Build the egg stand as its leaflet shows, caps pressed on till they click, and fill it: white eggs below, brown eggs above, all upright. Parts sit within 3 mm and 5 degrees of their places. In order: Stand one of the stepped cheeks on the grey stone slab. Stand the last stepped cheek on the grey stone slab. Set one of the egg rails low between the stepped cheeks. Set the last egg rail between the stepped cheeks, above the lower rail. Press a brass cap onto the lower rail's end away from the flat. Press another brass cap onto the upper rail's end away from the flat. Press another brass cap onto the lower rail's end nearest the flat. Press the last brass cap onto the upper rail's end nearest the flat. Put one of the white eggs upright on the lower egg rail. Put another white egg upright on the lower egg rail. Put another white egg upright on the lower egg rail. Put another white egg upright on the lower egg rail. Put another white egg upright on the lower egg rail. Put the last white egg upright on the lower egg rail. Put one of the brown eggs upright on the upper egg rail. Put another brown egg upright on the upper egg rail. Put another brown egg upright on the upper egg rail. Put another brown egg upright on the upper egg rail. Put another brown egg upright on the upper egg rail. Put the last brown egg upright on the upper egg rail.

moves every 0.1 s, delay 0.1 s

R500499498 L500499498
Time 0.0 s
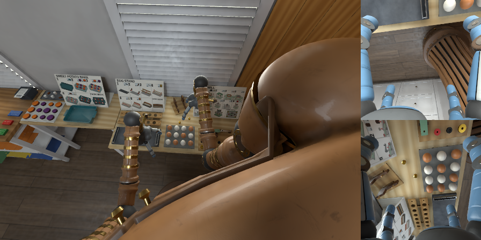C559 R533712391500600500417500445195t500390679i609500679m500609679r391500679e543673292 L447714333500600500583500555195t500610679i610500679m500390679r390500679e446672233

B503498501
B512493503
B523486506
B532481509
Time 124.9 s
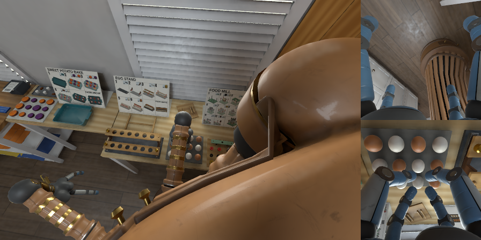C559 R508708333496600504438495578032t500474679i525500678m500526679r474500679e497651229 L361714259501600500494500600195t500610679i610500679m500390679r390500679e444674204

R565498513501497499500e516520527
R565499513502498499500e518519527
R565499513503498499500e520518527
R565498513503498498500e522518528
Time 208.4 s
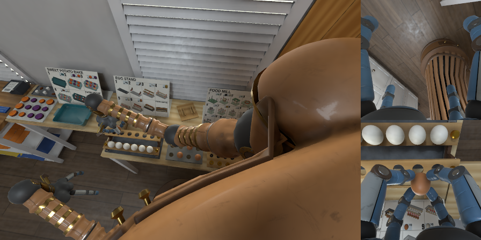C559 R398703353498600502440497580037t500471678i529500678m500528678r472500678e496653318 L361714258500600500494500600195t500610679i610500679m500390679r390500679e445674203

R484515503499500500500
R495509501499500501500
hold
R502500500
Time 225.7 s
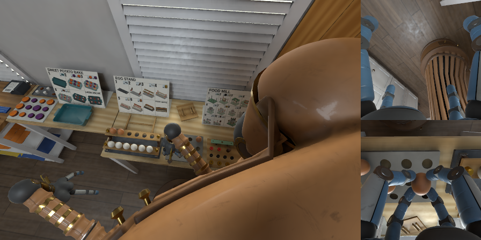C559 R490717323498600502440497580037t500473679i528500679m500529678r472500679e561669243 L360714259500600500494500600195t500610679i610500679m500390679r390500679e443674205

R450486517
R451489517500499502500t500507497m499488495r512500495
R452491518
R452492519
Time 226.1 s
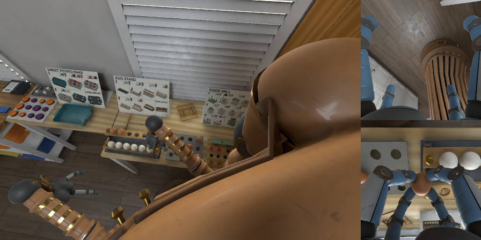C559 R468712331496600503439495579037t500473678i528500679m500529678r472500679e549674263 L361714259500600500494500600195t500610679i610500679m500390679r390500679e444674204

R451493518
R451495518
R450496518
R449495518499500501500
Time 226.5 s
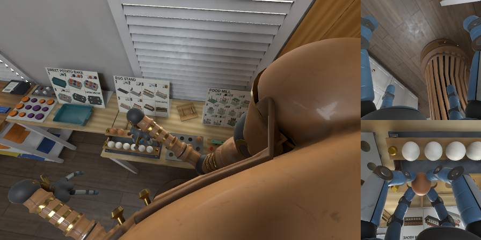C559 R446709339496600503440495580037t500473678i528500678m500529678r472500679e536673285 L361714258500600500494500600195t500610679i610500679m500390679r390500679e444674204

R449495519
R452496519499500501500
R456498517499500500500
R466500513499500499500
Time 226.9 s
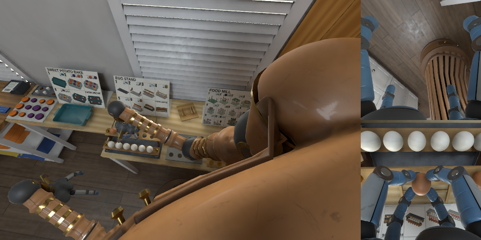C559 R424708347498600502440497580037t500473678i528500678m500529678r472500679e520667304 L361714258500600500494500600195t500610679i610500679m500390679r390500679e444674203

R477502509498500499500
R490502504
R499500501
hold
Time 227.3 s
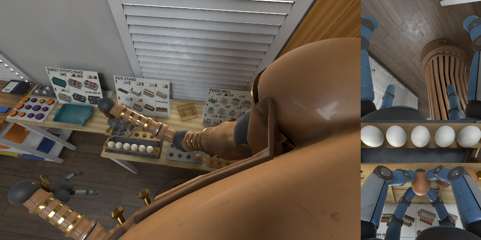C559 R415709351501600500440500580037t500473678i528500678m500529678r472500679e510661313 L361714258500600500494500600195t500610679i610500679m500390679r390500679e445674203

hold
hold
hold
R501508500
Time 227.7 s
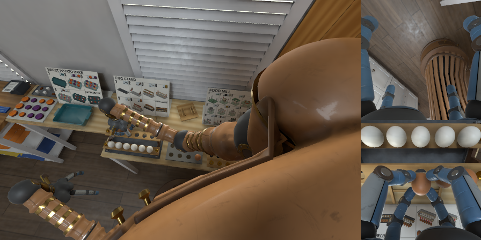C559 R415709351500600500440500580037t500473678i528500678m500529678r472500679e510661312 L361714258500600500494500600195t500610679i610500679m500390679r390500679e444674203

R502515501
R503515500
R502510500
hold
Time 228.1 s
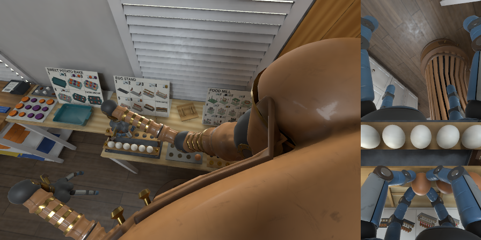C559 R416715351500600500440500580037t500473678i528500678m500529678r472500679e511662312 L361714258500600500494500600195t500610679i610500679m500390679r390500679e444674203

R501501500
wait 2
R501502500t500504499i495500498m500494498r506501498
Rt500501500i499500500m500499500r501500500
Rt500499500i501500500m500501500r499500500
Rt500498500i502500500m500502500r498500500
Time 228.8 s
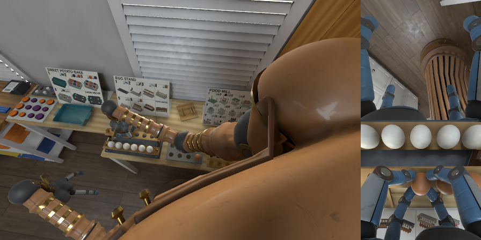C559 R415715351500600500440500580038t500472679i529499679m500530679r471500679e510662312 L361714258500600500494500600195t500610679i610500679m500390679r390500679e444674204

Ri502500500m500502500r498500500
Rt500498500i503500500m500503500r498500500
Rt500495499i505501500m500504500r495500499
Rt500494499
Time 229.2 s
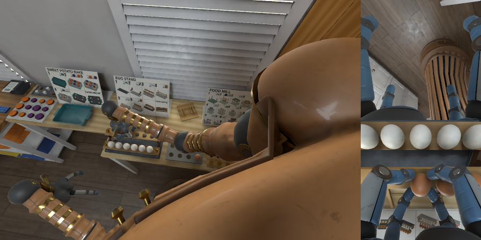C559 R415716351500600500440500580044t500469679i532499679m500532679r468500679e511662311 L361714258500600500494500600195t500610679i610500679m500390679r390500679e444674203

R502489499t500497500r497500500
R504477499
R513471497502500502500
R525470495503500505500
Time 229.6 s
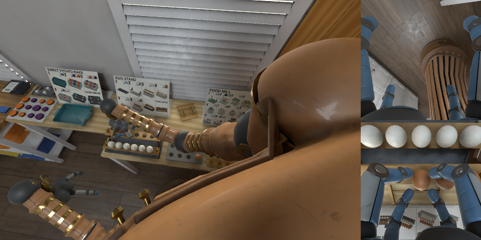C559 R417709351499600501440499580050t500465679i535500679m500535679r464500679e511662312 L361714258501600500494500600195t500610679i610500679m500390679r390500679e445674203

R543481491503500505500
R558494488503500503500
R565505487
R565511488
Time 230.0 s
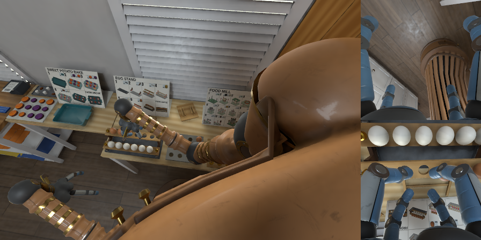C559 R436703347492600505440491579050t500465679i535500679m500535679r465500679e525669300 L361714258501600500494500600195t500610679i610500679m500390679r390500679e444674203

R563513490
R562513491
R563513490500500497500
R565514489
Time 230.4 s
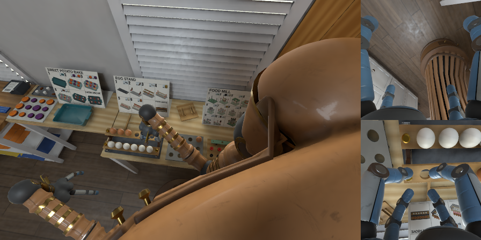C559 R463708343492600505440491579050t500465679i535500679m500535679r465500679e541674278 L361714258501600500494500600195t500610679i610500679m500390679r390500679e444674204

R566514490499501497500
R566514489499501496500
R565514489499500496500
R564514489499500496500e515490459
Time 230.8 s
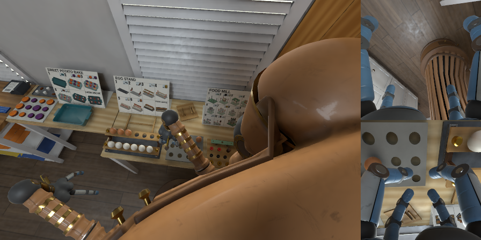C559 R491714338495600504440494580050t500465679i535500679m500535679r465500679e552673257 L360714259501600500494500600195t500610679i610500679m500390679r390500679e444674204

R561515489499500497500
R557518489499500497500e517489470
R543519492498500497500e515492482
R525518495498500498500e511496493
